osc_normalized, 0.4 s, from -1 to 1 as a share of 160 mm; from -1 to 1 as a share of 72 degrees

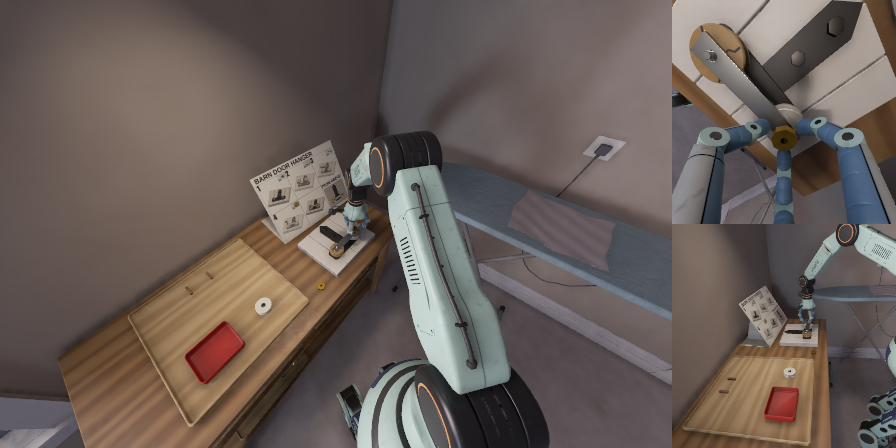R 552 -138 82, -1 -1 -100, 72 -69 0, 36, tips 0 -26 146, 22 13 147, -22 13 146. Base. Camera 43 177 790, 60 -27 -75, -42 -91 0

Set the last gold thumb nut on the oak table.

[0.000, 0.000, 0.000, 0.000, 0.000, 0.000, 0.64, 0.000, 0.033, 0.004, -0.035, -0.021, 0.000, 0.035, -0.018, 0.000, 0.000, 0.000, 0.000]
